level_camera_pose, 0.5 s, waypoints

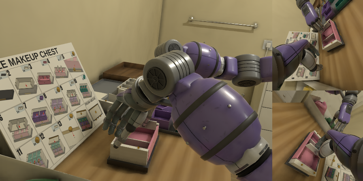R 48 334 726, -28 96 6, -22 0 -98, 0, tips 15 39 124, 23 53 125, 7 54 125, -10 44 56. L -17 298 550, -42 90 -6, 15 0 -99, 36, tips 15 -21 124, 21 -73 125, 4 -72 125, -13 -72 121. Base. Camera 426, 3 32 95, 100 -9 0
R512584432472596506478500402000t500500500i500500500m500500500r500500500 L496574387458590494515500401036t500500500i500500500m500500500r500500500 B500500500

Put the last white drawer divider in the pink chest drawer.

R511584431471596503478497402000t500509497i500495498m499496498 Lt500501500
